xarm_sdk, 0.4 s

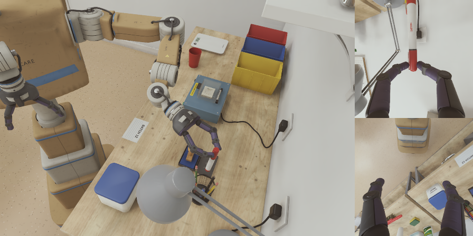R 282 23 1177, 0 0 -100, 0 100 0, 126, tips 0 -74 146, 0 74 147. L 607 487 1204, 89 38 -24, -39 92 1, 15, tips 0 13 146, 0 -18 146. Camera 885 213 1779, -57 30 -77, 40 91 6
right.set_servo_cartesian([282.4, 22.7, 1176.7, -179.9, -0.1, -179.9])
right.set_gripper_position(850)
right.move_thumb(0.0, -74.4, 146.1)
right.move_index(0.0, 73.6, 146.7)
left.set_servo_cartesian([607.4, 486.7, 1203.5, 178.6, 76.0, -158.4])
left.set_gripper_position(100)
left.move_thumb(0.0, 13.5, 145.5)
left.move_index(0.0, -18.0, 145.9)

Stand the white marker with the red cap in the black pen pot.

right.set_servo_cartesian([283.2, 22.9, 1176.4, -179.9, -0.2, -179.9])
left.set_servo_cartesian([606.5, 486.0, 1116.1, 177.6, 75.9, -159.4])
left.set_gripper_position(0)
left.move_thumb(0.0, 3.1, 141.8)
left.move_index(0.0, -2.1, 139.9)
